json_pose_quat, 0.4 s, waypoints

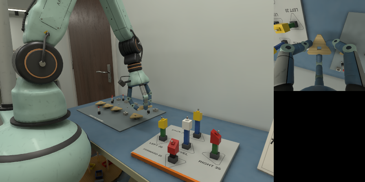R 348 -82 113, 3 -22 -97, 44 88 -19, 39, tips 0 -28 146, 24 13 146, -24 13 146. Base. Camera -153 -591 348, 66 72 -23, 73 -68 -4
{"arm": {"position": [0.348, -0.082, 0.113], "rotation": [0.041, 0.222, 0.968, -0.107], "gripper": 0.039, "thumb": [0.000, -0.028, 0.146], "index": [0.024, 0.013, 0.146], "middle": [-0.024, 0.013, 0.146]}, "base": [0.000, 0.000, 0.000]}

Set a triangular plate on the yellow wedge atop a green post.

{"arm": {"position": [0.322, -0.170, 0.134], "rotation": [0.058, 0.202, 0.964, -0.163], "gripper": 0.024, "thumb": [0.000, -0.020, 0.143], "index": [0.013, 0.008, 0.142], "middle": [-0.013, 0.007, 0.142]}}
